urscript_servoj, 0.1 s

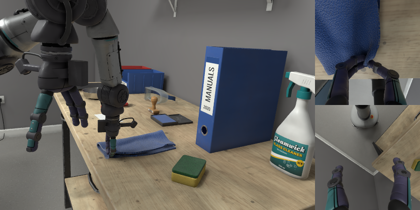R joints 139 -6 47 83 -28 -65 -37, 326 21 202, 0 0 -100, 0 100 0, 83, tips 0 -50 96, 8 49 97, -8 49 97. L joints 126 15 -26 117 48 -13 51, 245 332 15, -3 4 -100, 58 -81 -5, 3, tips 0 6 93, 8 -9 95, -8 -9 95. Torso joints 398. Camera 550 -258 337, -28 92 -26, 95 31 6
servoj([2.4195, -0.1018, 0.8143, 1.4484, -0.4912, -1.1428, -0.6393]) # right
rq_move(0) # right
set_thumb([0.000, -0.050, 0.096]) # right
set_index([0.008, 0.049, 0.097]) # right
set_middle([-0.008, 0.049, 0.097]) # right
servoj([2.2057, 0.2614, -0.4558, 2.0448, 0.8333, -0.2352, 0.8950]) # left
rq_move(245) # left
set_thumb([0.000, 0.006, 0.093]) # left
set_index([0.008, -0.009, 0.095]) # left
set_middle([-0.008, -0.009, 0.095]) # left
set_torso([0.398])

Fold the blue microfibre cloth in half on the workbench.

servoj([2.2082, 0.2707, -0.4577, 2.0479, 0.8303, -0.2299, 0.8882]) # left
rq_move(255) # left
set_thumb([0.000, -0.003, 0.089]) # left
set_index([0.008, -0.001, 0.092]) # left
set_middle([-0.008, -0.001, 0.092]) # left
